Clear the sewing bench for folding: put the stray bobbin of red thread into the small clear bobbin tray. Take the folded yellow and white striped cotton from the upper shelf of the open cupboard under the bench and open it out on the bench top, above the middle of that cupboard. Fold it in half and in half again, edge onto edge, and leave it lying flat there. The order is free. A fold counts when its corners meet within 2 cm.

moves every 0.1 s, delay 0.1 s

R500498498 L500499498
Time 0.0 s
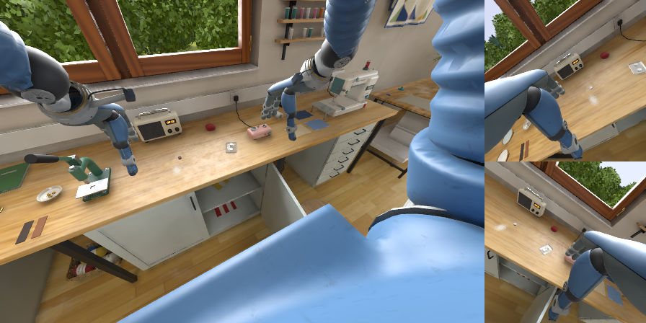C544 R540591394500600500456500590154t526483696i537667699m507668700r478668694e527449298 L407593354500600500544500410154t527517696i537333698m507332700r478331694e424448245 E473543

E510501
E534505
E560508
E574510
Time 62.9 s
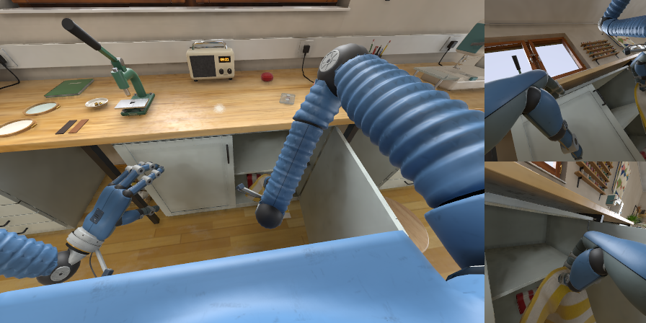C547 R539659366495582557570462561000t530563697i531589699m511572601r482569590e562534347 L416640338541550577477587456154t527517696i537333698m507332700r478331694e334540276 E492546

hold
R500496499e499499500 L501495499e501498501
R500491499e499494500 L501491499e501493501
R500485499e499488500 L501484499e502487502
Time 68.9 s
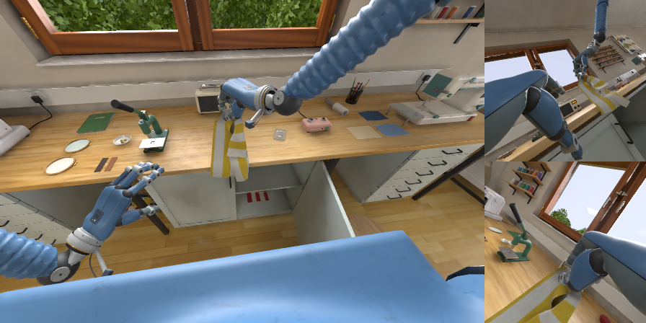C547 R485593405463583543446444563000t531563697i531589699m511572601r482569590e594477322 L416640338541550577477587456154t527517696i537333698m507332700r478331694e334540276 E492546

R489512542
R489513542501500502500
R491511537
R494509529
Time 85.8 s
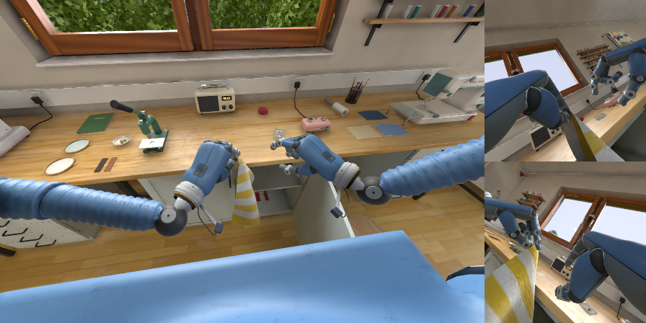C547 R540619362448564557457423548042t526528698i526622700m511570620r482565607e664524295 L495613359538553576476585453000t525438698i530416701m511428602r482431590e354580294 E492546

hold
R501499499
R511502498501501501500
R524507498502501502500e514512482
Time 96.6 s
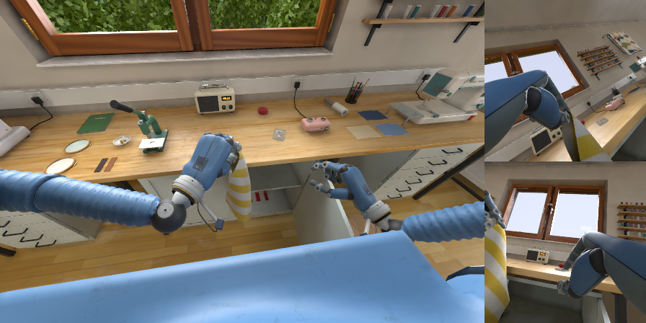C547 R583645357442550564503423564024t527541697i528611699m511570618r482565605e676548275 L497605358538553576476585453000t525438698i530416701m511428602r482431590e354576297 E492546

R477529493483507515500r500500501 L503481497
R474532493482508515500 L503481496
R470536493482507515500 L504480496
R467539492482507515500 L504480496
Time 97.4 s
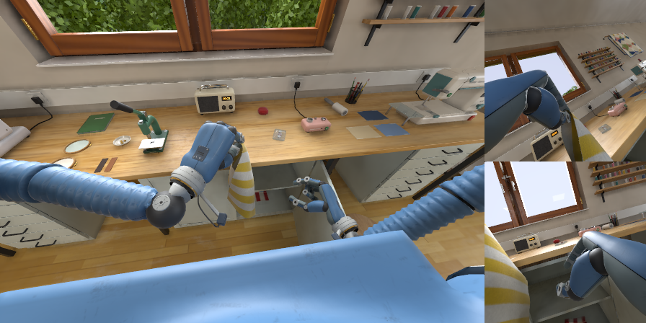C547 R565669353432549555537459583030t526536698i527614700m511570620r482565606e660567301 L499594357538553576476585452000t525438698i530416701m511428602r482431590e356571300 E492546

R466551483484506514500
R468551481485507514500
R470552480485508513500
R473552479485508513500
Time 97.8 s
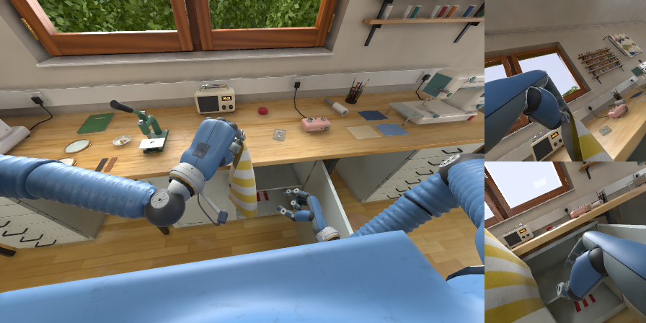C547 R554685348428546552548480585030t526536698i527614700m511570620r482565606e649583308 L500591356538553576476585452000t525438698i530416701m511428602r482431590e357569301 E492546

R477545480487507510500
R483535483489506508500
R490521489
R495510494
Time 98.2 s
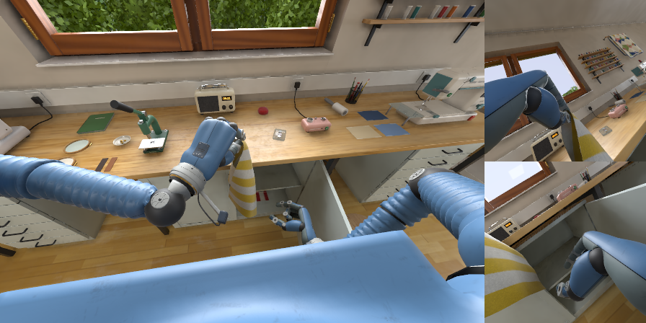C547 R547700342426543552557497582030t526536698i527614700m511570620r482565606e639597309 L500591357538553576476585453000t525438698i530416701m511428602r482431590e358569302 E492546

hold
hold
hold
hold
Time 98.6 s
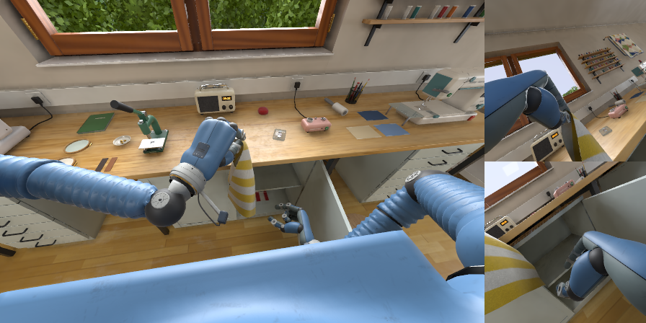C547 R546702342426543552557500582030t526536698i527614700m511570620r482565606e638599309 L500591357538553576476585453000t525438698i530416701m511428602r482431590e358569302 E492546

hold
R500498499500500500500
hold
hold
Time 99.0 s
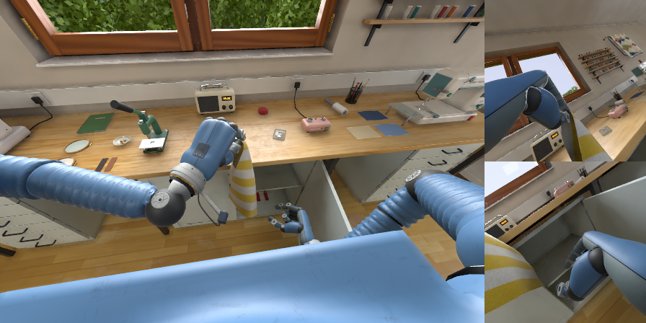C547 R546702341426544552557500582030t526536698i527614700m511570620r482565606e638599309 L500591357538553576476585453000t525438698i530416701m511428602r482431590e358569302 E492546

hold
hold
hold
hold
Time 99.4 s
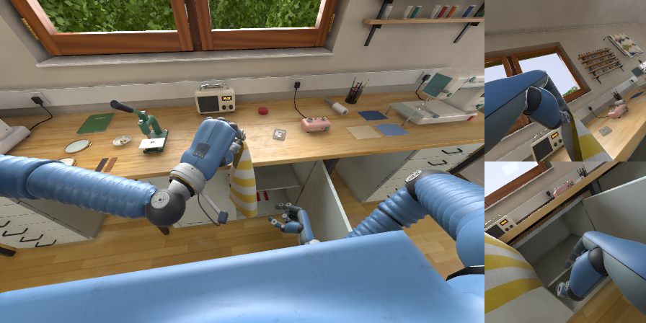C547 R546702341426544552557500582030t526536698i527614700m511570620r482565606e638599309 L500591357538553576476585453000t525438698i530416701m511428602r482431590e358569302 E492546

hold
hold
hold
hold
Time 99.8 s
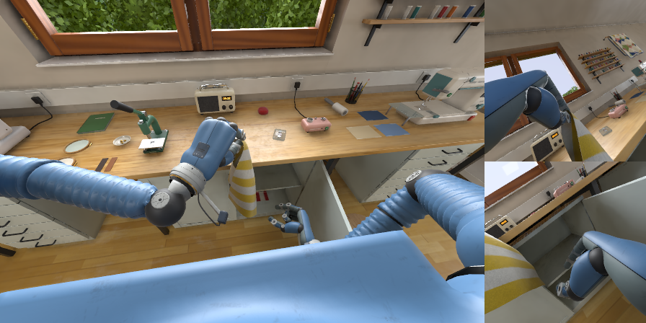C547 R546702341426544552557500582030t526536698i527614700m511570620r482565606e638599309 L500591357538553576476585453000t525438698i530416701m511428602r482431590e358569302 E492546

hold
hold
hold
hold
R492500500501501501500
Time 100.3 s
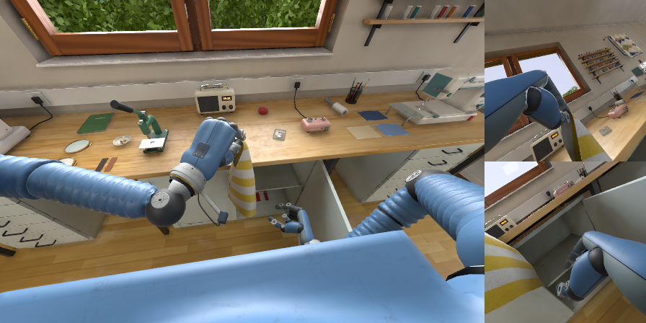C547 R546702341426544552557500582030t526536698i527614700m511570620r482565606e638599309 L500591357538553576476585453000t525438698i530416701m511428602r482431590e358569302 E492546

R484501500502501502500
R472502500503502504500e480522500
R464503499504503506500
R458504499504504507500
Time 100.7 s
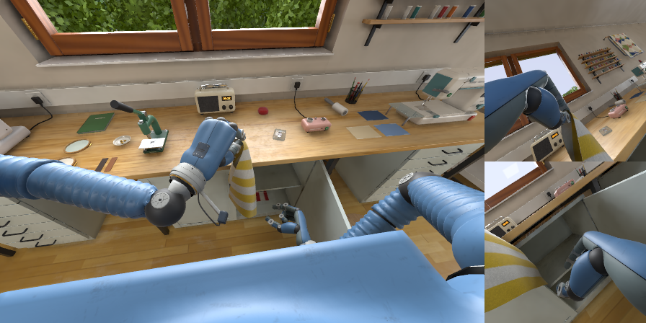C547 R541702342426540553558500581030t526536698i527614700m511570620r482565606e635602309 L500591357538553576476585453000t525438698i530416701m511428602r482431590e357569302 E492546

R457504499504504507500
R459503503504504506500
R462501508504503505500
R471498515
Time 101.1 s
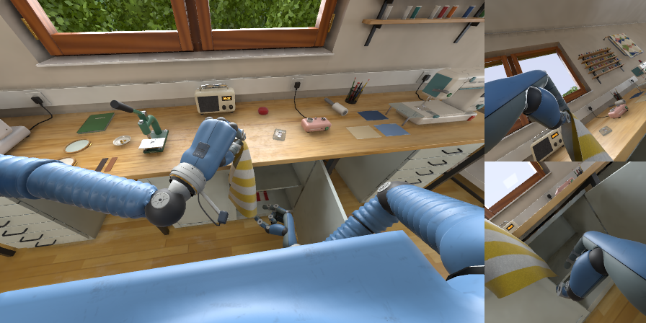C547 R528703343425532559562500579030t526536698i527614700m511570620r482565606e624613309 L500591357538553576476585453000t525438698i530416701m511428602r482431590e358569302 E492546

R479496520
R487494523
R491493524500500500500
R494493521
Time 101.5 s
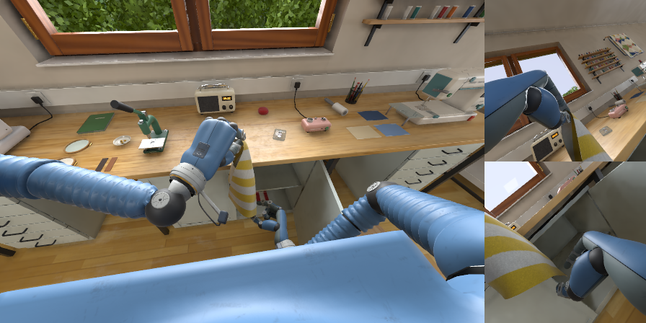C547 R521703350425529560563500578030t526536698i527614700m511570620r482565606e618615310 L500591357538553576476585453000t525438698i530416701m511428602r482431590e358569302 E492546

R495494517
R497495510
hold
hold
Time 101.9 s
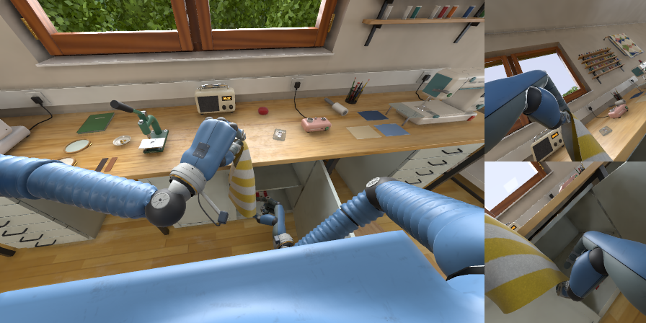C547 R520701355425529560563500578030t526536698i527614700m511570620r482565606e617613313 L500591356538553576476585453000t525438698i530416701m511428602r482431590e358569302 E492546

hold
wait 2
Rt500505500i500495500
hold
Rt500505500i500494500
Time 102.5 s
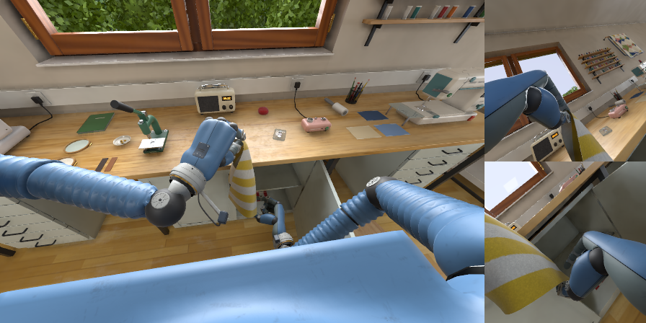C547 R520701355426529560563500578026t526539698i527611700m511570619r482565606e617613313 L500591356538553576476585453000t525438698i530416701m511428602r482431590e358569302 E492546

Rt500504500i501494500
Rt500504500i501494500
Rt500504500i501494500
Rt500504500i500494500
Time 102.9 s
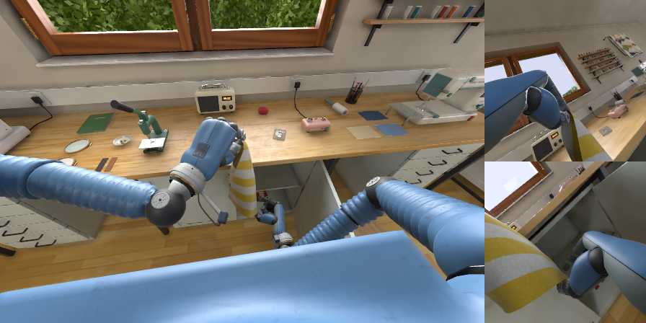C547 R520701355426529560563500578017t527544698i529604700m511570619r482565606e617613313 L500591356538553576476585453000t525438698i530416701m511428602r482431590e358569302 E492546

Rt500504500i500495500
Rt500504500i501494500
Rt500504500i501494500
Rt500504500i501494500
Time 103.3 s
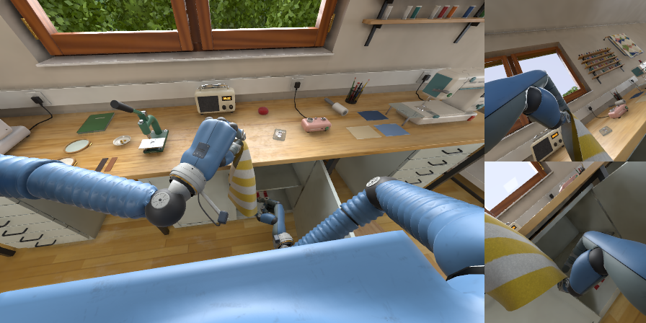C547 R520701355426529560563500578009t527549698i529597700m511570620r482565606e617613313 L500591356538553576476585453000t525438698i530416701m511428602r482431590e358569302 E492546

Rt499504500i500494500
Rt499505500i500494500
Rt500505500i501494500
Rt500505500i501494500
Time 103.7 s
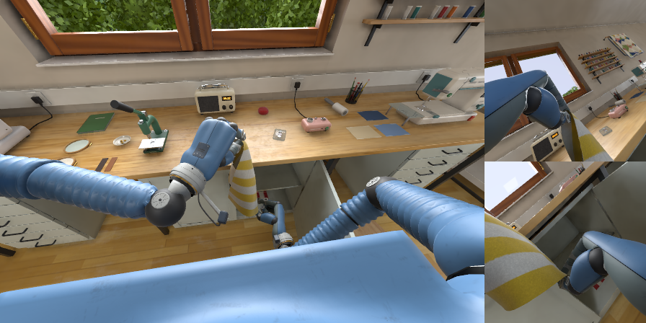C547 R520701355426529560563500578000t526554698i530589701m511570620r482565606e617613313 L500591356538553576476585453000t525438698i530416701m511428602r482431590e358569302 E492546

Rt500505500i501494500
Rt500505500i501494499
Rt500505500
Rt500506500
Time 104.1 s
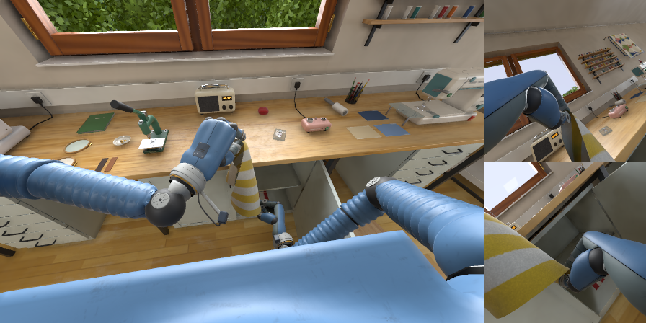C547 R520701355426529560563500578000t526559699i531585701m511570620r482565606e617613313 L500591356538553576476585453000t525438698i530416701m511428602r482431590e358569302 E492546

Rt501513496i502486496m500500498r500500498
Rt502525491i504474490m500499495r500500495
Rt504534486i507464484m500499495
Rm500500495r500500495
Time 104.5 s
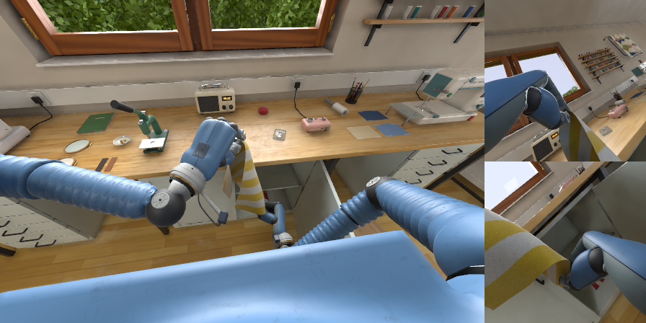C547 R520701355426529560563500578000t527561698i530584700m511569616r482565603e617613313 L500591356538553576476585453000t525438698i530416701m511428602r482431590e358569302 E492546

Ri507465485m500500495r500500495
Rm500500495r500501495
Rm500500495r500501496
Rm500500495r500501496
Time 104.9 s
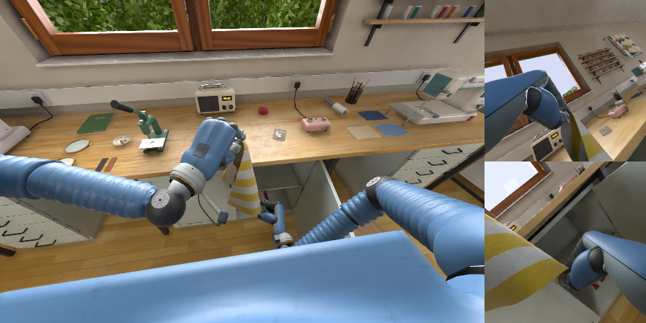C547 R520701355426529560563500578000t527560698i531583700m511569609r482565597e617613313 L500591356538553576476585453000t525438698i530416701m511428602r482431590e358569302 E492546

Rm500500495r500501496
Rm500501496r500501496
Rm500501497r500502497
Rm500502498
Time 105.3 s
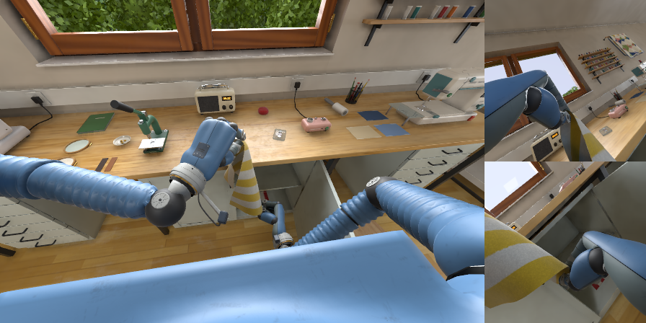C547 R520701355426529560563500578000t527560698i531583700m511570603r482567591e617613313 L500591356538553576476585453000t525438698i530416701m511428602r482431590e358569302 E492546

Rm500502498r500502499
hold
hold
hold
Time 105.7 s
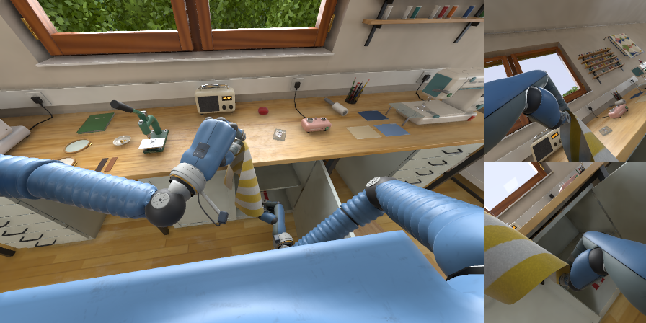C547 R520701355426529560563500578000t527560698i531583700m511572601r482569590e617613313 L500591356538553576476585453000t525438698i530416701m511428602r482431590e358569302 E492546

hold
hold
hold
hold
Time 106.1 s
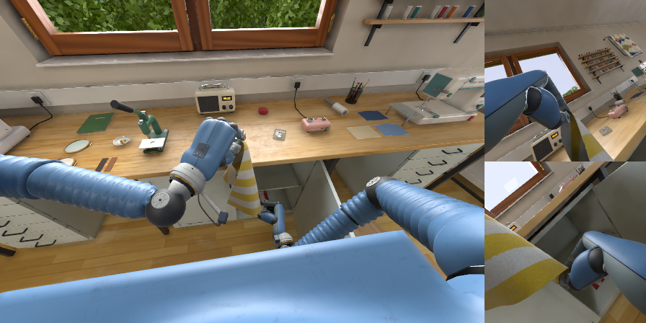C547 R520701355426529560563500578000t527560698i531583700m511572601r482569590e617613313 L500591356538553576476585453000t525438698i530416701m511428602r482431590e358569302 E492546

hold
R506492499502500497500e506497499 L495500498
R513484500504500494500 L489502498
R524472501508499490500 L481505498500499500500e482502483
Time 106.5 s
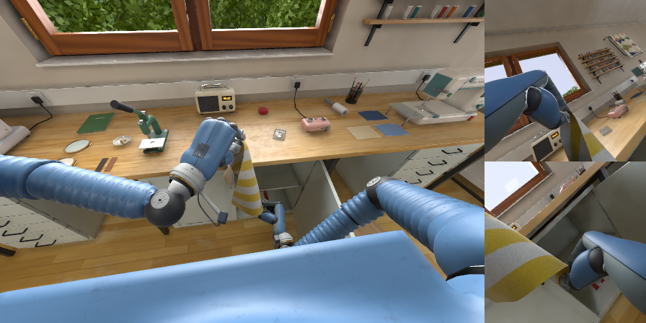C547 R521700355426530560563498578000t527560698i531583700m511572601r482569590e617613313 L500591356538553576476585453000t525438698i530416701m511428602r482431590e358569301 E492546

R531463503510498486500 L474507498e478503476
R536456505512498484500 L470509497500498500500
R536451508512498484500 L468510497
R533449510513497484500 L468511497500498500500
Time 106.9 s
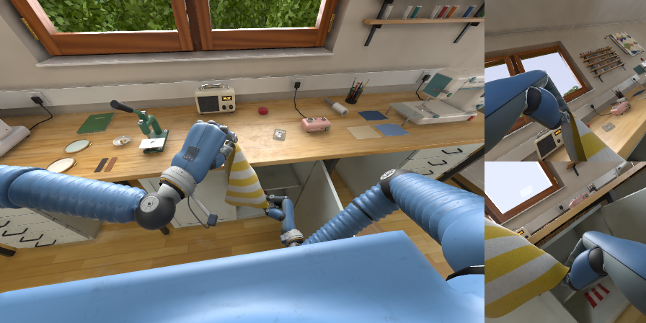C547 R531689356430535562560481578000t526560698i531582700m511572601r482569590e625605314 L492594356537553576477585453000t525438698i530416701m511428602r482431590e351570295 E492546

R530447512513496485500 L468511497500498500500
R525445513514496486500e529458503 L468510498
R522443513515495488500 L468511498499498500500
R516442513517494490500 L467510498500497500500e478499470
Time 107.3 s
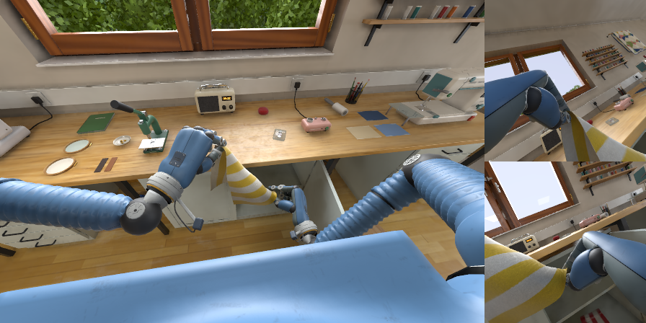C547 R540673360434540564552462577000t526561698i531582700m511572601r482569590e635591316 L482598356536553577478585452000t525438698i530416701m511428602r482431590e343569286 E492546

R512441513518493492500 L467510497e479500468
R508441513519493493500 L467511497500497500500
R504440512520493493500 L468510497
R501440510521493492500 L468511498499498500500
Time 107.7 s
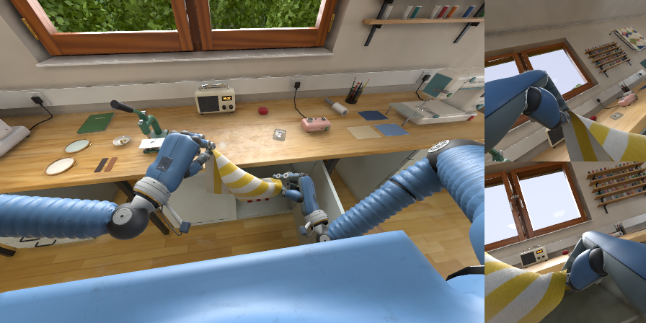C547 R544655364434535566541443571000t525561698i531582700m511572601r482569590e643578316 L471601356534553578479585452000t525438698i530416701m511428602r482431590e336569276 E492546

R497440509522494491500 L468510498499498500500
R495443507521495488500 L468510498500497500500
R493446505519497485500e507470500 L468510497
R492452502516500483500e508470499 L468511497500497500500
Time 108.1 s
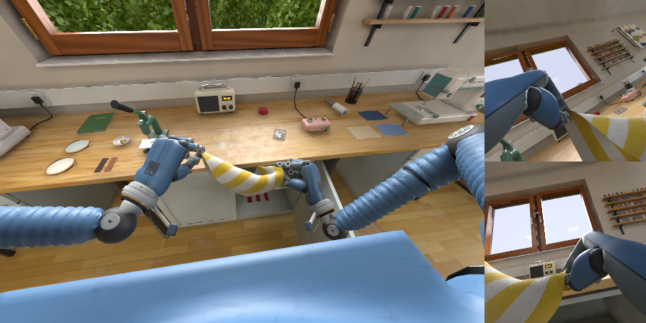C547 R544637367433529568528425559000t524561698i531582700m511572601r482569590e647567317 L461605356532553579480585451000t525438698i530416701m511428602r482431590e330567266 E492546

R492457500513503480500e507471498 L468510497
R492464499510506479500e506473499 L468510497499498500500
R492469498507507478500 L467510498499498500500
R492473498504509478500 L467511498499497501500
